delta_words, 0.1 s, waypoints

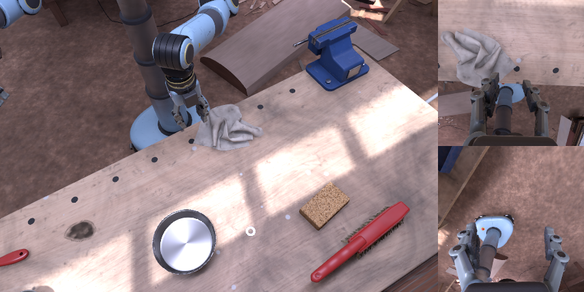R -753 629 602, 0 100 0, -96 0 28, 104. L -130 641 489, 0 100 0, -88 0 -48, 44. Camera 1626, -8 85 53, 100 9 0

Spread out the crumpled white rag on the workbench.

R down 16 L left 1 down 16 near 1 tipaway 0
